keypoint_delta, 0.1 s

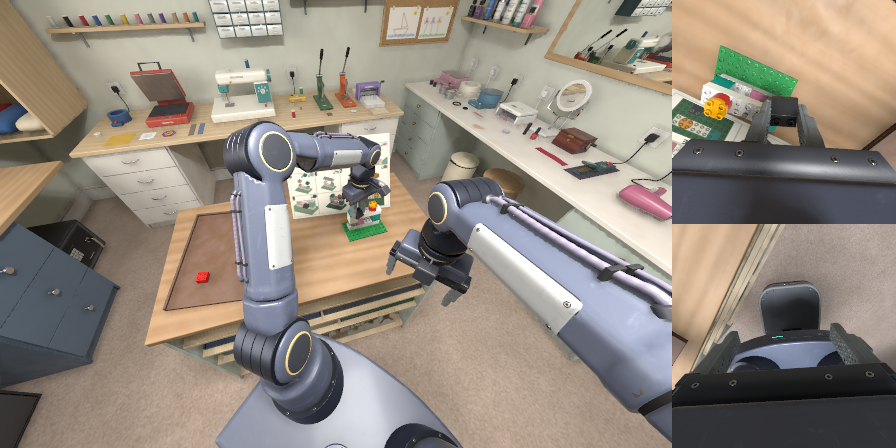R 168 429 213, 0 100 0, 82 0 -57, 110. L 75 546 536, 0 100 -1, -80 -1 -60, 30. Base. Camera 691, 0 75 66, 100 0 0

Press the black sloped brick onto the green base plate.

R500500500500500500500500500 L547503512524500523480500479 B500500500
